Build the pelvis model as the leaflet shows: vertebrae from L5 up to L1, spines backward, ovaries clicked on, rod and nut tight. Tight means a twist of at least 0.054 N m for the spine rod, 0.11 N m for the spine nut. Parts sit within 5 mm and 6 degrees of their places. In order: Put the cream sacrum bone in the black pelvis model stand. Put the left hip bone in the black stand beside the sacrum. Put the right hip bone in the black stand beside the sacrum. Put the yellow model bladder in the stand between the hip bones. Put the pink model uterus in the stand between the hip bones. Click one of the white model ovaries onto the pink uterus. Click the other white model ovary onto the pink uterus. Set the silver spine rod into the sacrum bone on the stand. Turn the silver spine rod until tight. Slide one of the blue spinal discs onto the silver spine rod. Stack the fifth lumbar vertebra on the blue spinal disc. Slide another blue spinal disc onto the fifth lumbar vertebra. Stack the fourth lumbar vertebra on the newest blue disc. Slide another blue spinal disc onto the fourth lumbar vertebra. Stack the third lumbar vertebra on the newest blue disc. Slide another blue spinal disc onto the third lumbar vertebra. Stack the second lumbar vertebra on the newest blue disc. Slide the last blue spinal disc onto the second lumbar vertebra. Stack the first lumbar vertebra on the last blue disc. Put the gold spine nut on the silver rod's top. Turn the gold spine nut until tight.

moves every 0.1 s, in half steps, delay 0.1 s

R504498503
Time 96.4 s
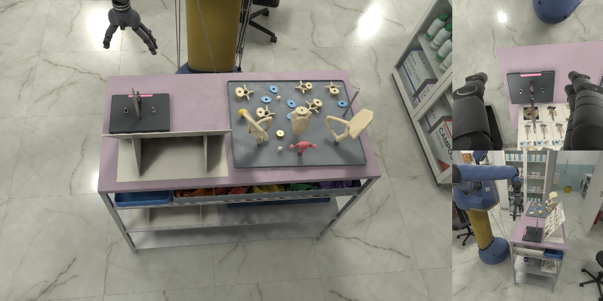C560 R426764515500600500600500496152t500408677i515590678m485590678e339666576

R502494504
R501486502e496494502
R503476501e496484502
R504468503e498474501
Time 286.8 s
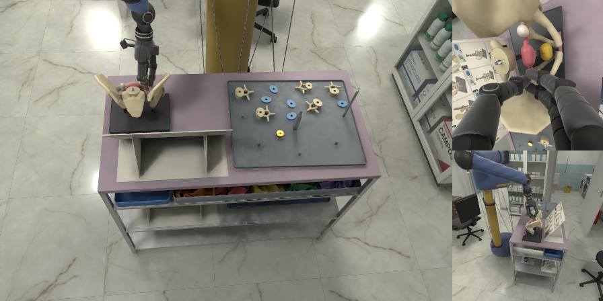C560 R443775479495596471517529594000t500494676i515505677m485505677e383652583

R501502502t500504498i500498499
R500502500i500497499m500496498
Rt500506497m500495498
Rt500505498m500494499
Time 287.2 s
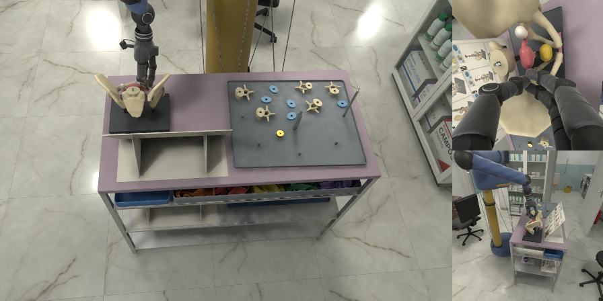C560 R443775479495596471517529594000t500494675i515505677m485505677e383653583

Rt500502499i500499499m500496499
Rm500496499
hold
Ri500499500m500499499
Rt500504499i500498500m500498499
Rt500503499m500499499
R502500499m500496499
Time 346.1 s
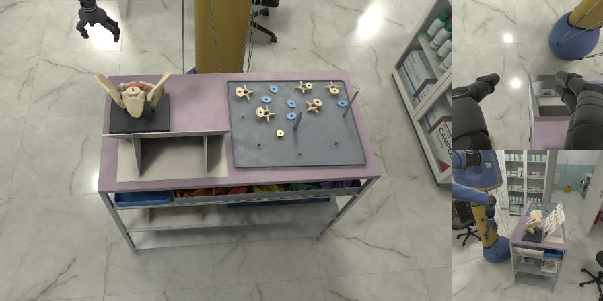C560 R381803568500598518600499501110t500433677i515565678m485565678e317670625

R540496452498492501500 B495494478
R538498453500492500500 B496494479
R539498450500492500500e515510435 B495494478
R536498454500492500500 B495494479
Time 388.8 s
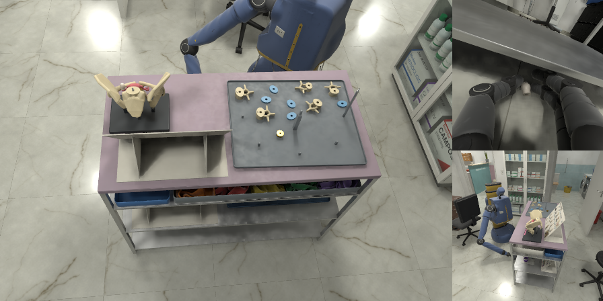C560 R498999532503529404404473489013t500481676i515516678m485516678e471940696

Rt500499500i500495500m500499500
Ri500495500
Ri500495500m500500499
Rt500503499i500499499m500497499
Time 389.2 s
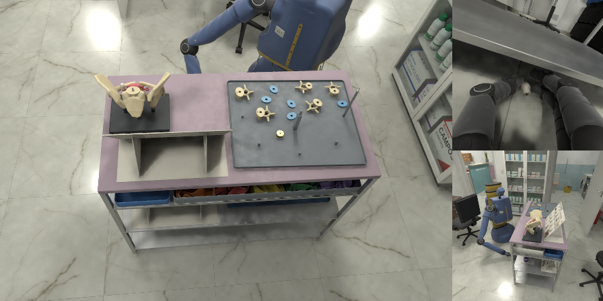C560 R498999532503529404404473489010t500480676i515510678m485515679e471940696

Rt500504499i500500499m500496499
hold
hold
R500496504
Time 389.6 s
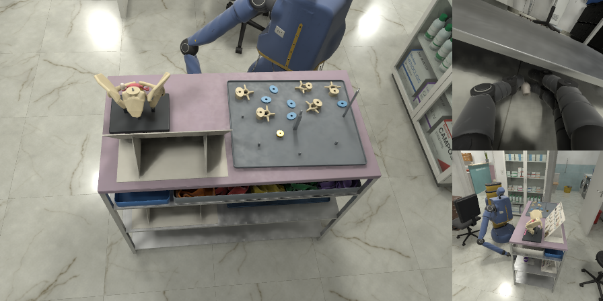C560 R498999532503529404404473489008t500482676i515509677m485515678e471940696

R498494510
R499494512
R502492512
R502492517
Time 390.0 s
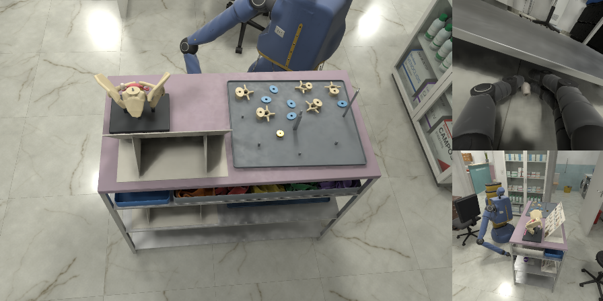C560 R498999535503529404404473489008t500482676i515509677m485515678e470939699

R499492523
R495496530
R494498535
R496498536e494494523
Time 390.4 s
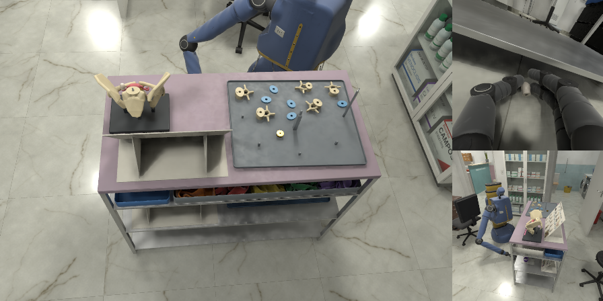C560 R497999541503530405404473489008t500482676i515509677m485515678e469938704

R496498536m500496499e494492523
R498498535e497494524
R502498538e498496526
R502498538i500499500e498496526
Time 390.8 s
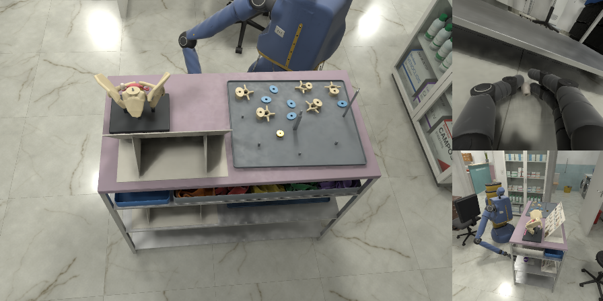C560 R497999547503529404404473489008t500482676i515509677m485514678e468936708

R496498536t500503499e497494524
R498496535m500496498e497494524
R496498536e497494524
R496498536e497494524
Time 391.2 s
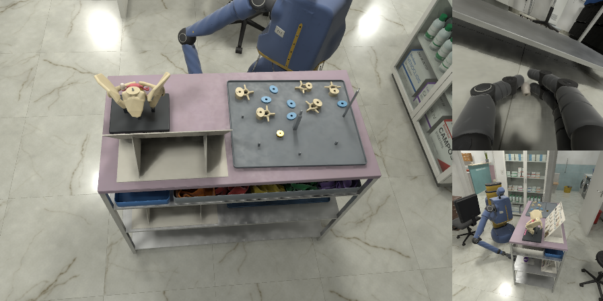C560 R496999556503529404404473489007t500482676i515509677m485514678e466934715

R495496534e499494523
R496496531m500496499e500496521
R497498524e499498516
R500498513t500504499e501500506
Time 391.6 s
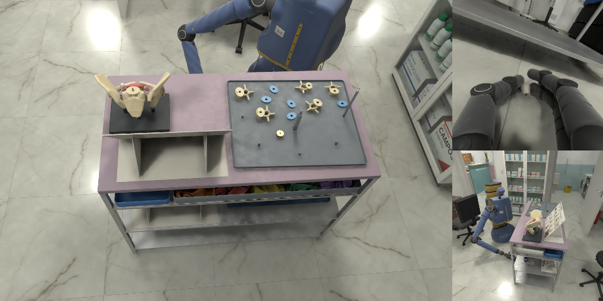C560 R496999563503530405404473489007t500482676i515509677m485514678e466932719

hold
Rm500495498
Ri500499499
R498498501m500494498
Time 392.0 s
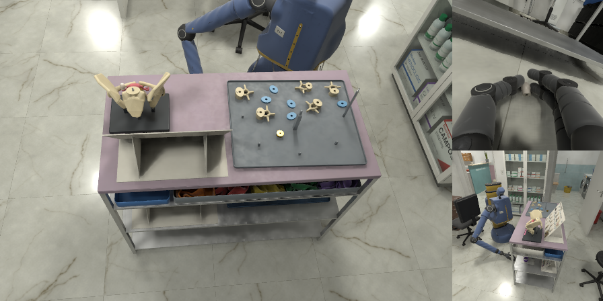C560 R496999564503529404404473489006t500483676i515509677m485514678e466932720

R496498502500498500500
R496498505503494501500
R495496507504488500500
R493496513505482502500
